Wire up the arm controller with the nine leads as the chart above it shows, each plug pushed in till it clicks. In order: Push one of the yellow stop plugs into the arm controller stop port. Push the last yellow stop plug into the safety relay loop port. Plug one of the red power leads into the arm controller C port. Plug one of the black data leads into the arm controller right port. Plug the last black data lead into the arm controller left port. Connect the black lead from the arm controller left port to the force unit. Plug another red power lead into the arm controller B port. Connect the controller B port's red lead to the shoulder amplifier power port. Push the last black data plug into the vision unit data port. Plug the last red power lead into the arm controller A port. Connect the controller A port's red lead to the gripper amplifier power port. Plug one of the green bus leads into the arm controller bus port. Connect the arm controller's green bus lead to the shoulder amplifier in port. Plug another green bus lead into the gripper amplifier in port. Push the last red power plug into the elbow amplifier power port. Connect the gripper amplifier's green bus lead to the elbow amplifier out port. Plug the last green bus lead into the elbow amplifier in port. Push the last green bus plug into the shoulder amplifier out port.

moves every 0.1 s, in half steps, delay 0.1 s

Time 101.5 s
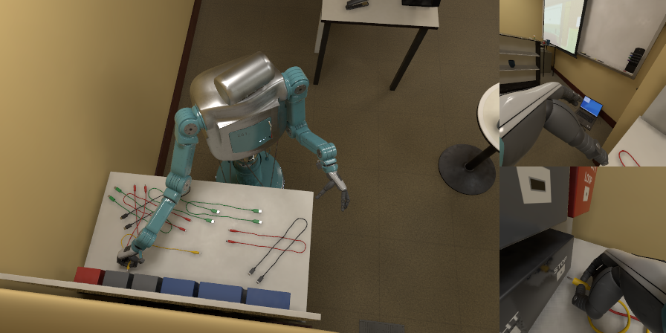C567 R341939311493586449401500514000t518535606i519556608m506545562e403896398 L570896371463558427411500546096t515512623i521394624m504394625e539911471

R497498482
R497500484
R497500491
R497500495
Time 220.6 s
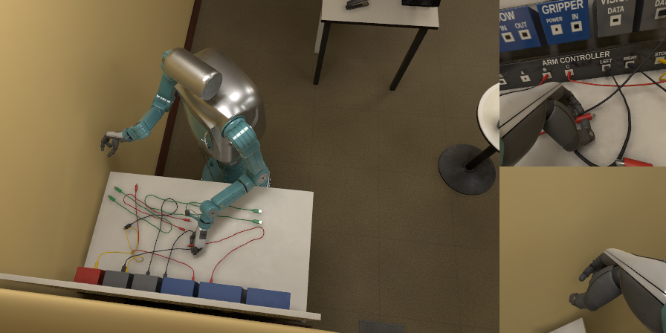C567 R314897438445558440426500567017t515524625i515570625m507543574e374906511 L411945335446583484483508598003t518466607i519440608m506457574e490911413

Li500505500
Lt500498500i500505500
Lt500498498i501504498
Lt501490494i502511493m501500497
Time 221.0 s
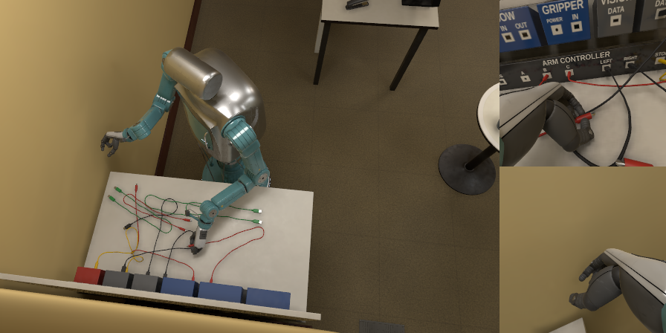C567 R314897438445558440426500567017t515524625i515570625m507543574e374906511 L411945335446582483483508598001t518465607i518442609m506457574e490911413

Lt502483489i504517488
Lt502481489i504518488m500500497
Lt502482489m500500497
Li504519488m500500497
Lt502482488m500500497
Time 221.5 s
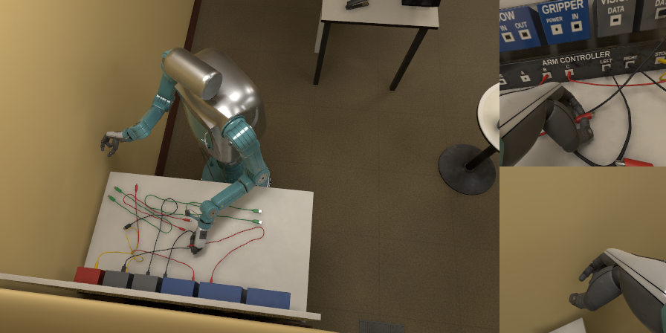C567 R314897438445558440426500567017t515524625i515570625m507543574e374906511 L411945335446583484483508598000t518464606i518443608m506456570e490911413

Lt502481488i504519487m500500497
hold
Lm500500497
hold
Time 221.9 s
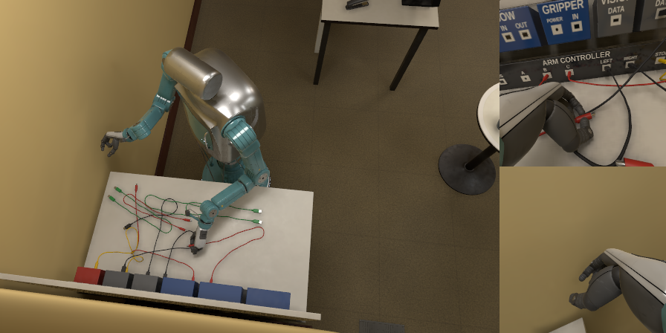C567 R314897438445558440426500567017t515524625i515570625m507543574e374906511 L412945335446583484483508598000t518464606i519443608m506456567e491911413

hold
Lm500499498
hold
L498486499
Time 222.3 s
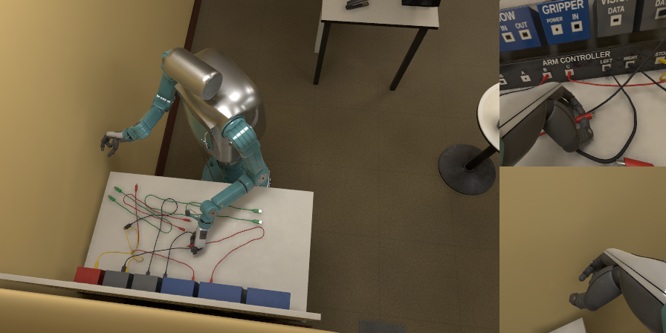C567 R314897438445558440426500567017t515524625i515570625m507543574e374906511 L412945335446583484483508598000t518464606i519443608m506456564e491911413

L498462499e504496487
L498446499t502483489i503518488m500499499e506496483
L500446500t502487492i503514491m500499498
L500462500t501491495i502511494
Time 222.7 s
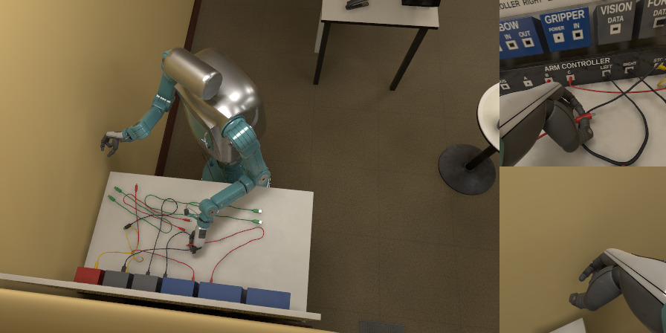C567 R314897438445558440426500567017t515524625i515570625m507543574e374906511 L411937335446583484483508598000t518464606i519443608m506455563e491910411

hold
Li502510494
Lm500500501
hold
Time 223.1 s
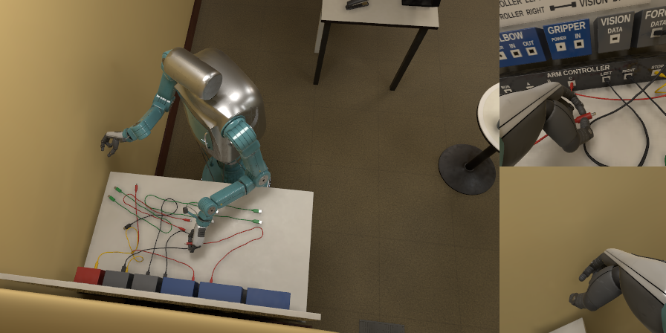C567 R314897438445558440426500567017t515524625i515570625m507543574e374906511 L411933335446583484483508598000t518464606i520444609m506454561e491910410

hold
hold
L525492496501492498500
L554482489501486498500
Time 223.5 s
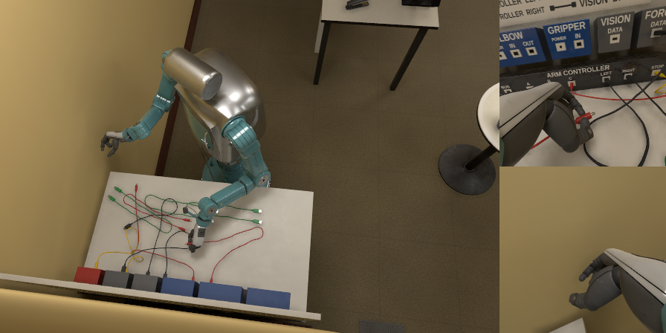C567 R314897438445558440426500567017t515524625i515570625m507543574e374906511 L412933335446583483482508598000t518465606i519444608m506454562e492910411

L582472483501478498500
L597464480503470499500
L606458479503466499500t501490495e532492513
L608454479503464497500t502488493i503512492e530492506
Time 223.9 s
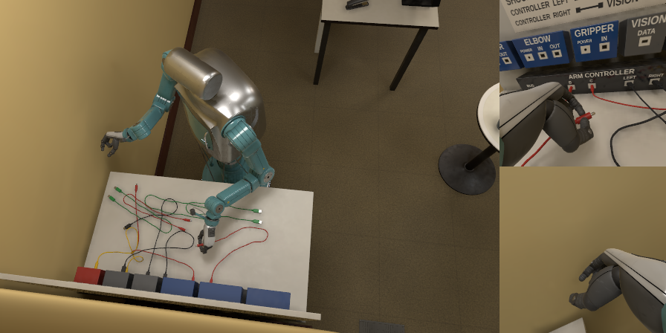C567 R314897438445558440426500567017t515524625i515570625m507543574e374906511 L430927331451583475465507593000t518465606i519444608m506454562e499909414

L611452478503462497500t502486492i503514491
L609454475505462497500t502484491i503516490
L609456475505460497500t502482489i504517488
L610456474505458497500t502480488i504519487e508496484
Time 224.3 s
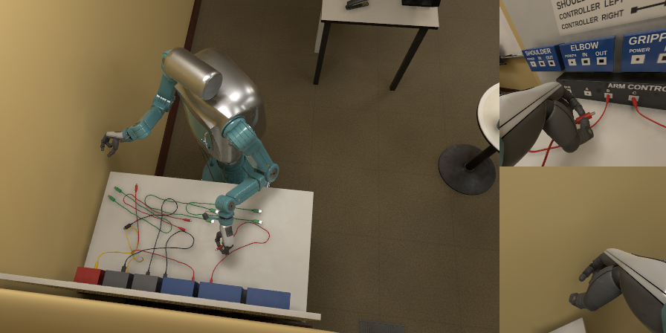C567 R314897438445558440426500567017t515524625i515570625m507543574e374906511 L454917326460585465441505581000t518464606i519444609m506454562e502908414

L611458472503458499500e508494475
L611462470503458499500e508492471
L612468468504460499500i504519486e505492466
L611472463504460499500e507488460
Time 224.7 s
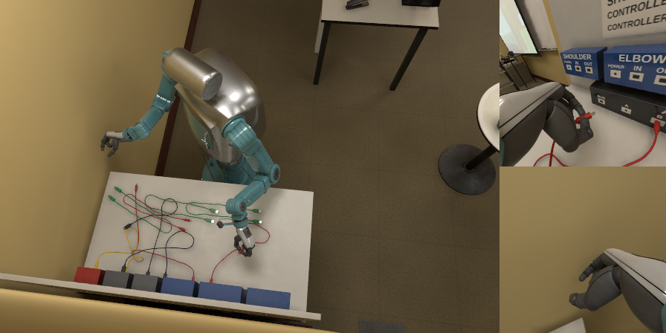C567 R314897438445558440426500567017t515524625i515570625m507543574e374906511 L478908320472586457420503559000t518464607i519444609m506454562e504906408

L611480457504460499500e506486456
L610488448504460499500e506482451
L603498438504462499500e504478442
L592504427503464499500e501474435
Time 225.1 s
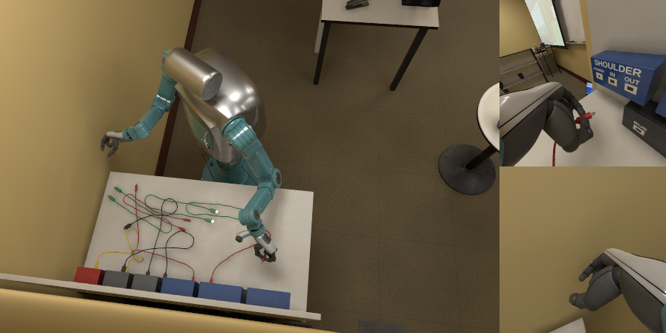C567 R314897438445558439426500567017t515524625i515570625m507543574e374906511 L502905310484587454406501534000t518464607i519444609m506454562e505902398

L565508418502470501500e492470428
L536508417502476501500
L513504430501484498500
L501500448499492497500
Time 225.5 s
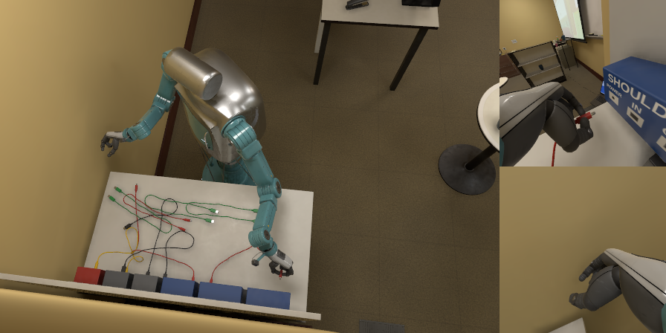C567 R314897438445558440426500567017t515524625i515570625m507543574e374906511 L515906293493588454401500515000t518464607i519444609m506454562e503896383

L497500472
L497500491
L498500499500500500500t503482488i504518487
Lt502486492i503514491m500500499
